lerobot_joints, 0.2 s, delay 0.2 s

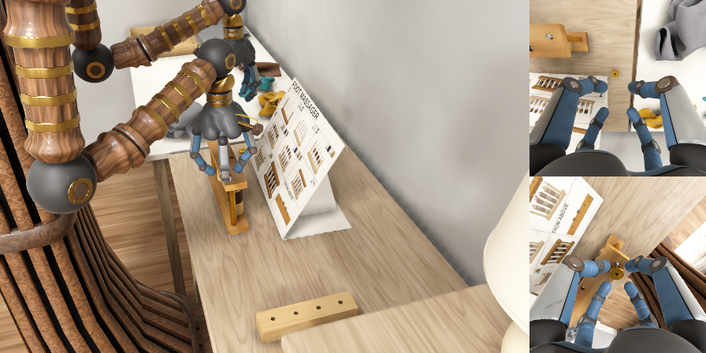R joints -42 -16 4 124 2 -108 -133, 341 -47 191, 0 1 -100, -99 15 0, 44, tips 0 -32 178, 32 0 179, 0 32 179, -31 0 179. L joints -32 -9 39 119 6 -112 -50, 459 321 213, 0 0 -100, -71 71 0, 59, tips 0 39 179, 39 1 179, 0 -39 179, -39 0 179. Torso joints 626. Base. Camera 176 -1028 836, 22 80 -56, 96 -27 -2
{"right_j1.pos": -41.9, "right_j2.pos": -15.8, "right_j3.pos": 4.3, "right_j4.pos": 124.2, "right_j5.pos": 1.6, "right_j6.pos": -108.3, "right_j7.pos": -133.3, "right_grip.pos": 23, "right_thumb_x.pos": 0.0, "right_thumb_y.pos": -32.0, "right_thumb_z.pos": 178.3, "right_index_x.pos": 31.6, "right_index_y.pos": 0.1, "right_index_z.pos": 179.1, "right_middle_x.pos": -0.3, "right_middle_y.pos": 31.8, "right_middle_z.pos": 178.5, "right_ring_x.pos": -31.2, "right_ring_y.pos": -0.2, "right_ring_z.pos": 179.2, "left_j1.pos": -31.6, "left_j2.pos": -8.9, "left_j3.pos": 39.1, "left_j4.pos": 119.5, "left_j5.pos": 6.1, "left_j6.pos": -112.4, "left_j7.pos": -49.9, "left_grip.pos": 30, "left_thumb_x.pos": 0.0, "left_thumb_y.pos": 39.0, "left_thumb_z.pos": 178.7, "left_index_x.pos": 38.8, "left_index_y.pos": 0.5, "left_index_z.pos": 179.0, "left_middle_x.pos": -0.4, "left_middle_y.pos": -39.2, "left_middle_z.pos": 179.0, "left_ring_x.pos": -39.1, "left_ring_y.pos": 0.2, "left_ring_z.pos": 178.7, "t1.pos": 626.3, "forward.pos": 0.0, "left.pos": 0.0, "turn_left.pos": 0.0}

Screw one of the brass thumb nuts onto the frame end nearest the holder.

{"right_j1.pos": -41.9, "right_j2.pos": -16.3, "right_j3.pos": 4.2, "right_j4.pos": 122.8, "right_j5.pos": 1.6, "right_j6.pos": -106.3, "right_j7.pos": -133.2, "right_grip.pos": 23, "right_thumb_x.pos": 0.0, "right_thumb_y.pos": -32.1, "right_thumb_z.pos": 178.3, "right_index_x.pos": 31.7, "right_index_y.pos": 0.0, "right_index_z.pos": 179.1, "right_middle_x.pos": -0.3, "right_middle_y.pos": 31.9, "right_middle_z.pos": 178.5, "right_ring_x.pos": -31.4, "right_ring_y.pos": -0.2, "right_ring_z.pos": 179.1, "left_j1.pos": -31.6, "left_j2.pos": -8.9, "left_j3.pos": 39.1, "left_j4.pos": 119.5, "left_j5.pos": 6.1, "left_j6.pos": -112.4, "left_j7.pos": -49.9, "left_grip.pos": 30, "left_thumb_x.pos": 0.0, "left_thumb_y.pos": 38.8, "left_thumb_z.pos": 178.6, "left_index_x.pos": 38.9, "left_index_y.pos": 0.5, "left_index_z.pos": 179.0, "left_middle_x.pos": -0.4, "left_middle_y.pos": -39.4, "left_middle_z.pos": 179.0, "left_ring_x.pos": -39.2, "left_ring_y.pos": 0.3, "left_ring_z.pos": 178.7, "t1.pos": 626.4, "forward.pos": -0.1, "left.pos": 0.0, "turn_left.pos": 0.0}
